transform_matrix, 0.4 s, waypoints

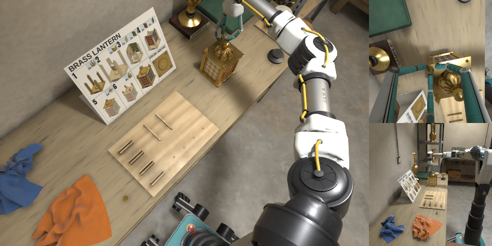R 491 -734 944, 0 1 -100, -63 78 0, 29, tips 0 -20 199, 18 11 199, -18 10 199. Base. Camera 231 21 1808, 16 -34 -93, -80 -60 9
matrix: -0.775 -0.632 0.002 0.491 -0.632 0.775 0.006 -0.734 -0.005 0.003 -1.000 0.944; gripper: 0.029; thumb: 0.000 -0.020 0.199; index: 0.018 0.011 0.199; middle: -0.018 0.010 0.199
base: 0.000 0.000 0.000

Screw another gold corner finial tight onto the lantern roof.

matrix: -0.431 -0.902 0.000 0.491 -0.902 0.431 0.005 -0.734 -0.005 0.002 -1.000 0.944; gripper: 0.017; thumb: 0.000 -0.014 0.199; index: 0.012 0.007 0.199; middle: -0.013 0.007 0.199
base: 0.000 0.001 0.000
